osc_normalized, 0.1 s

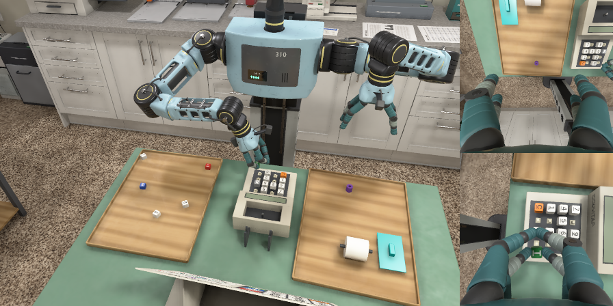R 341 18 91, -4 45 -89, 100 9 -1, 0, tips 19 -6 129, 19 5 130, -19 15 131, -19 -15 131. L 357 314 300, 0 0 -100, 0 -100 0, 112, tips 19 66 131, 19 -66 131, -19 -66 131, -19 66 131. Base. Camera 1225 159 909, -73 -20 -66, -24 97 -4

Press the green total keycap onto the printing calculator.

[-0.001, 0.001, -0.018, 0.000, 0.000, 0.000, 1.00, 0.000, 0.000, 0.000, 0.000, 0.000, 0.000, 0.000, 0.000, 0.000, 0.000, 0.000, 0.000, 0.000, 0.000, 0.000, 0.000, 0.000, 0.000, -1.00, 0.000, 0.000, 0.000, 0.000, 0.000, 0.000, 0.000, 0.000, 0.000, 0.000, 0.000, 0.000, 0.000, 0.000, 0.000]
